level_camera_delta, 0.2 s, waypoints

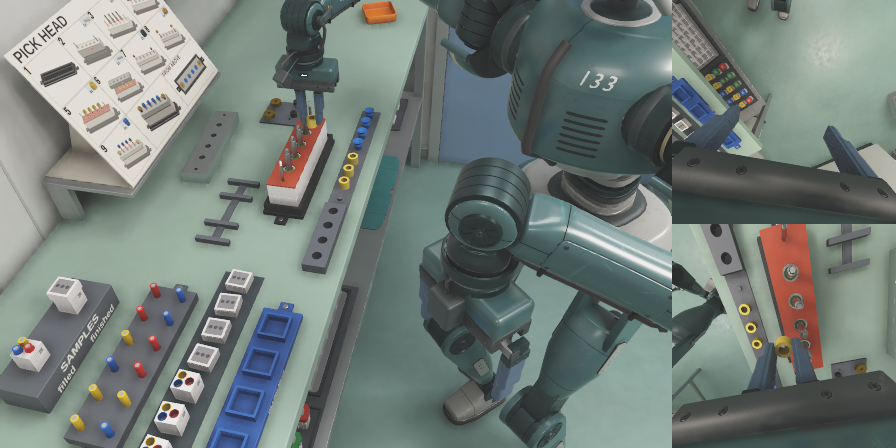R -87 690 1001, 0 100 -1, -97 0 25, 21. L 107 557 368, 0 100 0, 51 0 -86, 110. Base. Camera 822, -4 70 71, 100 6 0

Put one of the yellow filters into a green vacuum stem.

R486490533501500500489 L500500500 B500500500
